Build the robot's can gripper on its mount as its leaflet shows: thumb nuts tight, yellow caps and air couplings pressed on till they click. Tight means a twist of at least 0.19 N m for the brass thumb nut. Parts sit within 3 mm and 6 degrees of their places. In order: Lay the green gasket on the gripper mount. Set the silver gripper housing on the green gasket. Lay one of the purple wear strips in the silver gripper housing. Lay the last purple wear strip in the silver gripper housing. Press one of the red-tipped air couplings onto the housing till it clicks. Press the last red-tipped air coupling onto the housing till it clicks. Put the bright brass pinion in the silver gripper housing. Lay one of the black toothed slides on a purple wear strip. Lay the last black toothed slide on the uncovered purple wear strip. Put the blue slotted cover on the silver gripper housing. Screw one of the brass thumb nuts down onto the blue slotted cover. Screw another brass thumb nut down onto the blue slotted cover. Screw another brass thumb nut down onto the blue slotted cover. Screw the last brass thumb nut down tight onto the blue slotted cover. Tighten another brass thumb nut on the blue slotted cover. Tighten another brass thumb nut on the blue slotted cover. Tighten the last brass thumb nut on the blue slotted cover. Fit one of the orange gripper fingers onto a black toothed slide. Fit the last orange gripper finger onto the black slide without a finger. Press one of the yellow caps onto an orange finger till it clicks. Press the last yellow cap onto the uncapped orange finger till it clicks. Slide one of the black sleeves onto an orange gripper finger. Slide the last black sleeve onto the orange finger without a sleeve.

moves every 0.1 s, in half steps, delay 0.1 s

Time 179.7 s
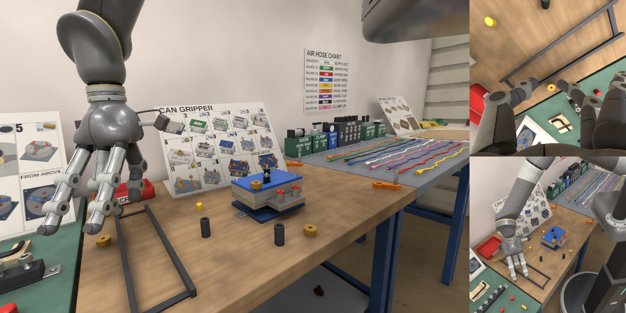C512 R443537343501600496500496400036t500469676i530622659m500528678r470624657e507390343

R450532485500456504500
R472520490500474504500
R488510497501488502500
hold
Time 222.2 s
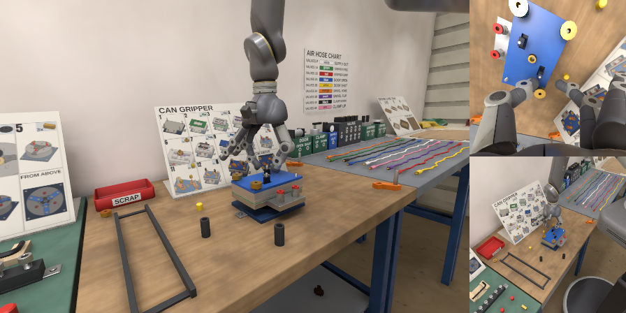C512 R519534385498600502422498562031t500471676i530622659m500525678r470624658e534370357

R542500527t500499500
R532502545
R539502544
R508500544m500493498
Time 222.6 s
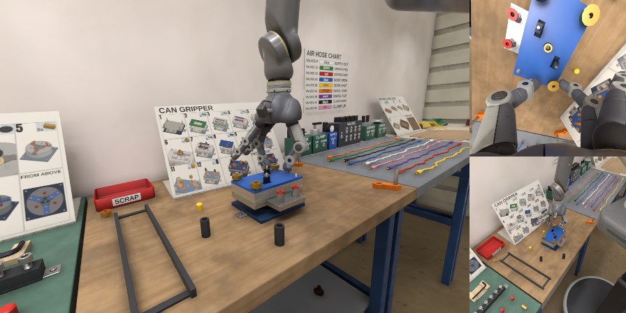C512 R528534387498600502421497562035t500473676i530622659m500532679r470624658e541370361

R462498543
R448500511
R462502473m500500501
R467500453
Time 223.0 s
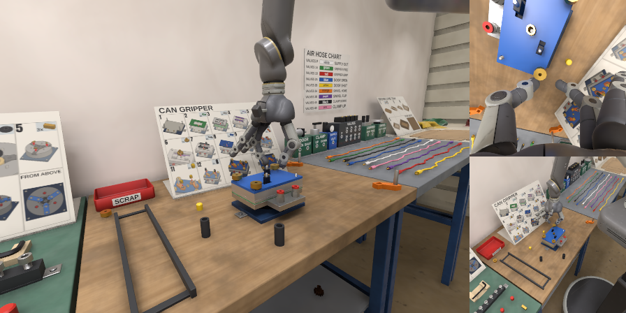C512 R525534395498600502422498562031t500471676i530622659m500525678r470624658e539372362

R455500452
R485500454t500505499
R533500455t500505499m500500499
R554498488t500502500
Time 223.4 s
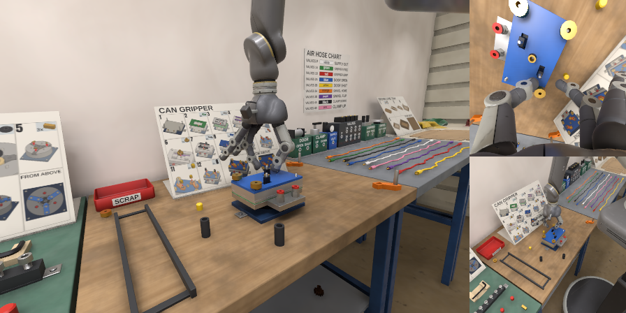C512 R519534385499600502421498562031t500471676i530622659m500526679r470624658e534370357

R542498527
R532502545t500499500
R540502546m500495499
R511500545m500493499
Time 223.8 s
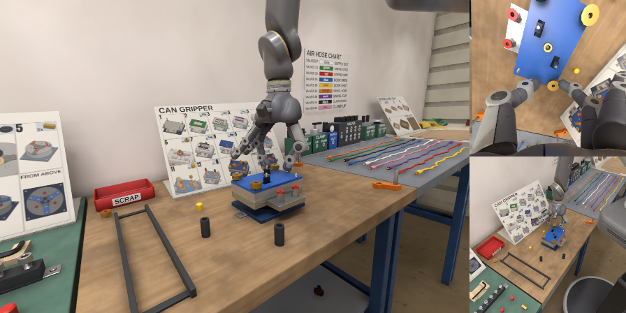C512 R528534387498600502421497561035t500473676i530622659m500531679r470624658e541369361

R465498546
R448500511m500499500
R460500474
R467498453t500501500
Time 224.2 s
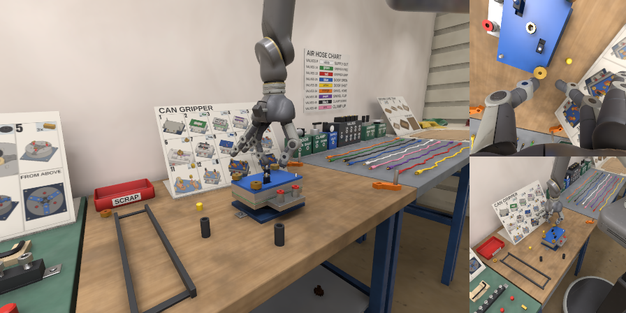C512 R525534395498600502422497562031t500471676i530622659m500525678r470624658e539372362

R456500449t500505499
R484502453t500507499
R533502455t500507499
R554500488t500502500
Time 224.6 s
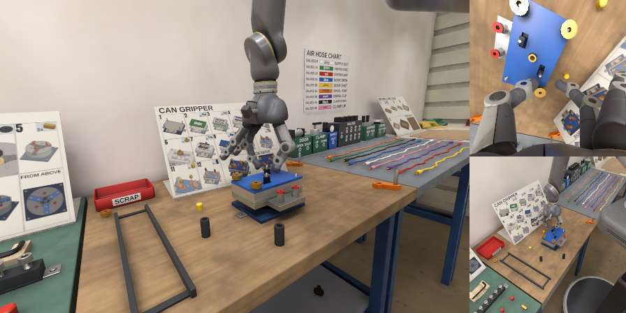C512 R520534385498600502421498562031t500471676i530622659m500525678r470624658e534370357

R542500527
R532502543t500499500
R539502544
R510500544m500493498
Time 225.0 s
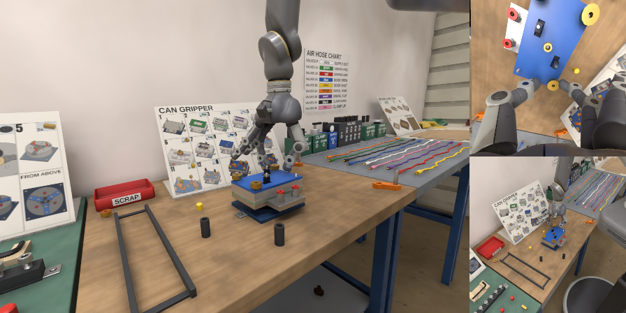C512 R528534387498600502421497562035t500473676i530622659m500531679r470624658e541370361

R466498543m500496499
R450498511m500499500
R459500472
R465500454
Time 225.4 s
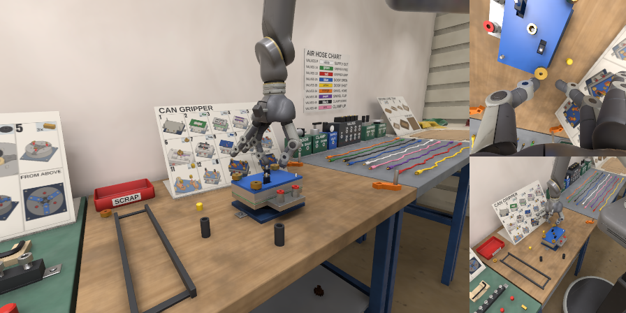C512 R525534394498600502422498562030t500472676i530622659m500525678r470624658e540372362

R456500454
R487502455t500506499
R535502459t500505499
R552498490t500501500
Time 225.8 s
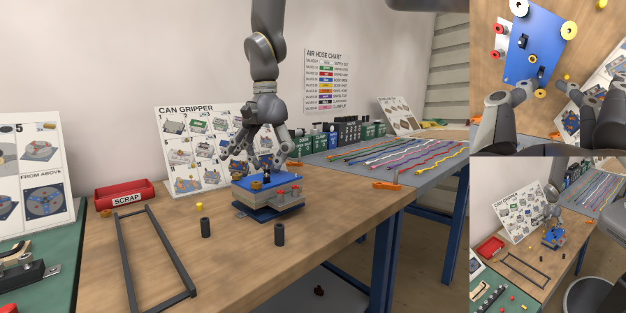C512 R520534384498600502422498562030t500471676i530622659m500525678r470624658e535370357

R540498526
R515502530
hold
Rm500494498
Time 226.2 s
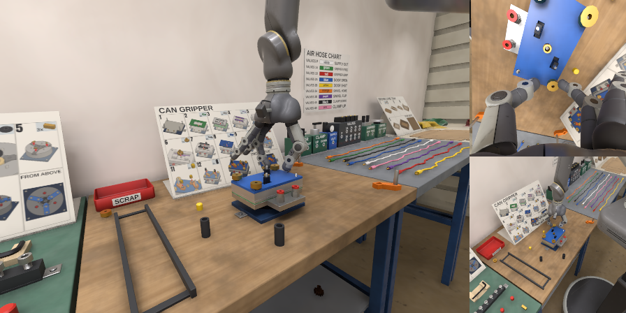C512 R527534386498600502421497562034t500473676i530622659m500530679r470624658e540370361

Rm500496499
R504500500m500494499
R521500513
R535500526m500494499
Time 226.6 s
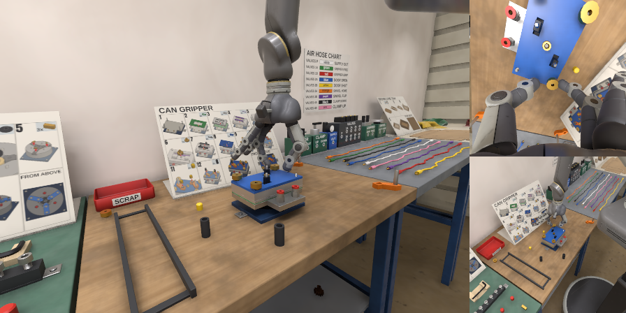C512 R527534387498600502422497562033t500473676i530622659m500529679r470624658e540370361

R507502541m500493498
R463500544m500493498
R449500513m500499500
R462500473m500502500
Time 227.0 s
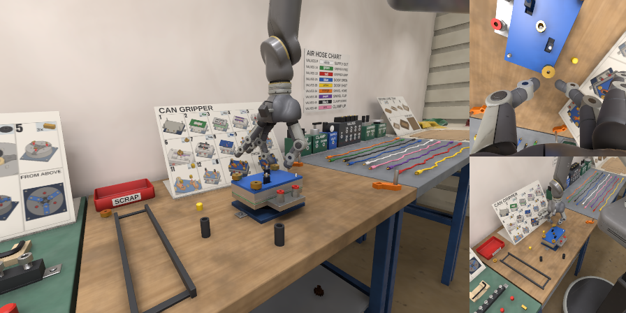C512 R528534395498600502422497562028t500473676i530622659m500524677r470624658e541372363

R466498456m500502501
R454498450
R485502454t500505499
R532504458t500506499
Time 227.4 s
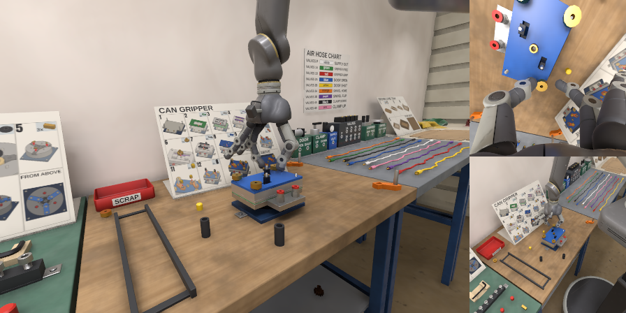C512 R520533387498600502421497562034t500468677i530622659m500525678r470624658e535371358

R552500489t500502500
R542498526
R531500541
R537502545m500495498
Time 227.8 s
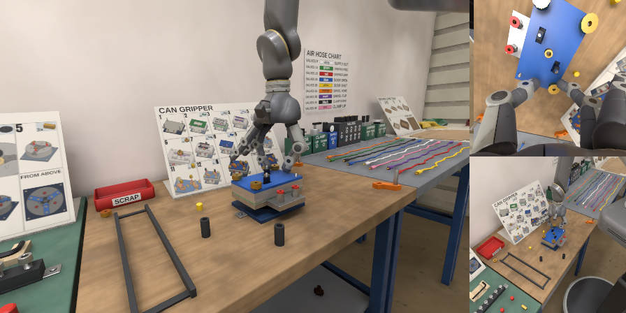C512 R527533385498600502421497562034t500473676i530622659m500530679r470624658e540369360

R510500544m500494498e501510508
R471500543
R452502510m500499500
R462502473m500501500
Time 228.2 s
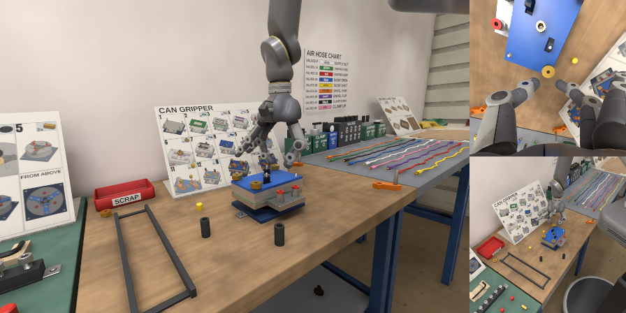C512 R528534394498600502422497562029t500473676i530622659m500525678r470624658e541372363

R467498453
R453500442
R476504440
R527504456t500505498
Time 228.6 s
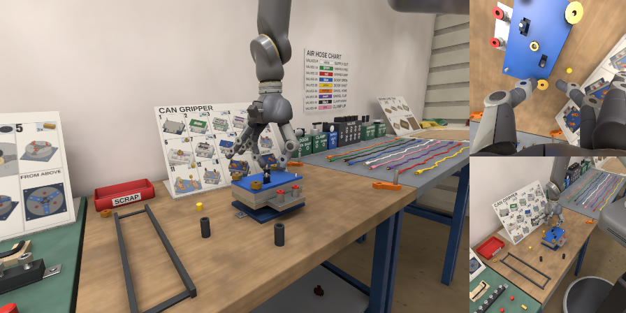C512 R521534388498600501422497562034t500469677i530622659m500526678r470624658e535371358

R551502491t500502499
R545500529
R535500541
R537500545m500494499
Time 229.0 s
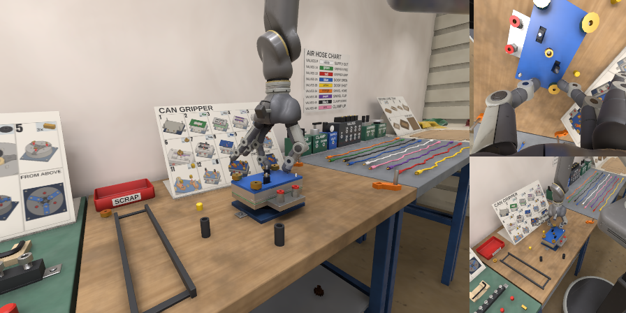C512 R527534385498600502421497561034t500474675i530622659m500531679r470624658e539370360

R506498543t500499501m500492499
R464496544
R450498511m500499500
R462500473
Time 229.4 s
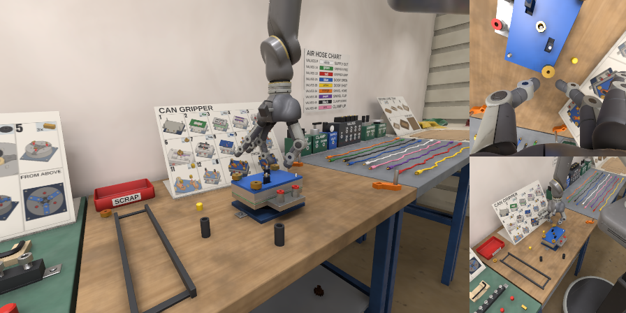C512 R526533395498600502422497562029t500472676i530622659m500525678r470624658e539372362

R467500453m500501500
R455502445t500503499
R479504446t500506498
R529502455t500506498
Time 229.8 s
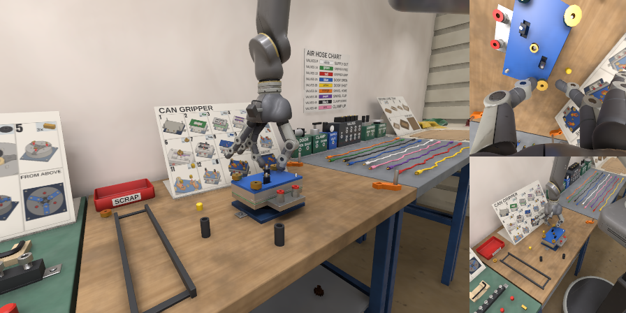C512 R521533387498600502421497562034t500468677i530622659m500525678r470624658e535371358

R552500490t500502499
R543500529
R533502542t500499501
R542500543m500495499
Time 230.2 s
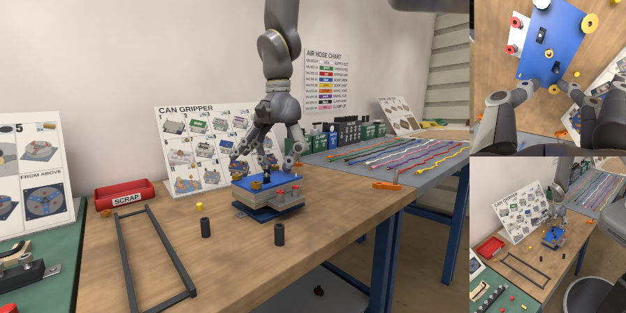C512 R527533384497600502421497561034t500473675i530623659m500530679r470624658e539369360

R536492524m500493499
R517486508
R497490499m500499500
hold
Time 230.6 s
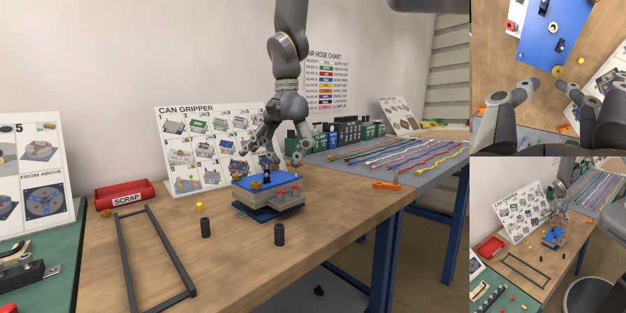C512 R533532391498600502422497562030t500472676i530623659m500525678r470624658e545369363

Rm500501500
hold
R499498498t500498500m500503500
R493486499499502498500m500503500
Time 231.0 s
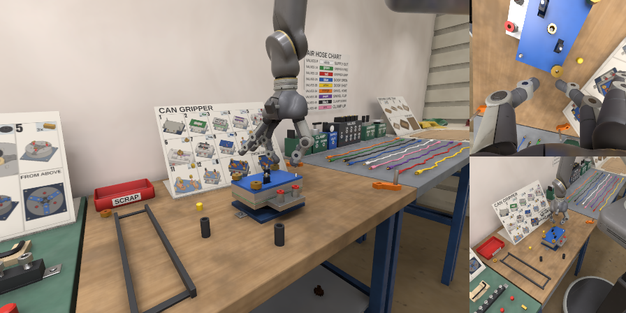C512 R533532390498600502422497562030t500472676i530623659m500525678r470624658e545368362

R488472498499506498500t500498500m500503500
R463468490500520500500
R434474478500538500500
R404482474499552498500
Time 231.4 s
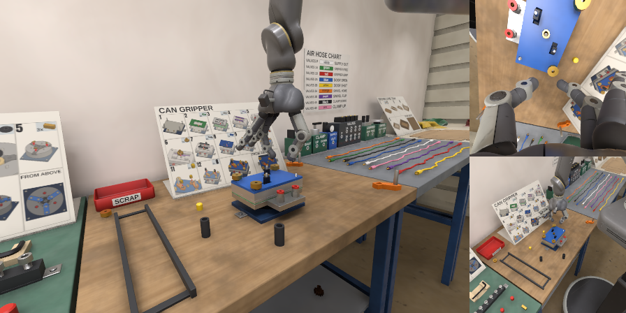C512 R529527389498600502427498568035t500470676i530623659m500528678r470624658e542365357

R388490472499560498500
R380500469499564498500e399526417
R376506466502566499500e400536415
R372512466502566499500e409546415
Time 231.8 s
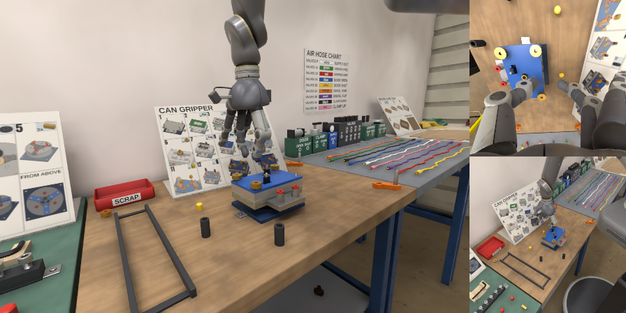C512 R506525383500600501463499593036t500470676i530623659m500529678r470624658e523367342

R373516468502566499500
R375516469502566499500
R376512471503564501500
R379512472503562501500
